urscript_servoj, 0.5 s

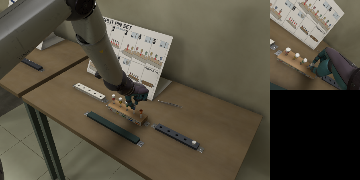R joints -2 68 12 86 14 -14 -27, 649 142 77, 6 1 -100, 96 26 6, 4, tips 15 33 124, 16 59 126, 7 45 64, -10 42 58, -21 41 52. Torso joints 838. Base. Camera 181 -442 725, 50 62 -61, 78 -63 0
servoj([-0.0418, 1.1826, 0.2144, 1.5089, 0.2520, -0.2504, -0.4785])
rq_move(245)
set_thumb([0.015, 0.033, 0.124])
set_index([0.016, 0.059, 0.126])
set_middle([0.007, 0.045, 0.064])
set_ring([-0.010, 0.042, 0.058])
set_little([-0.021, 0.041, 0.052])
set_torso([0.838])
set_base([0.000, 0.000, 0.0000])

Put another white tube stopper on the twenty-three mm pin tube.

servoj([-0.0398, 1.1886, 0.2165, 1.5063, 0.2489, -0.2545, -0.4786])
rq_move(213)
set_thumb([0.015, 0.026, 0.124])
set_index([0.015, 0.068, 0.125])
set_middle([0.007, 0.043, 0.069])
set_ring([-0.010, 0.041, 0.062])
set_little([-0.021, 0.040, 0.054])
set_base([0.000, 0.000, 0.0001])
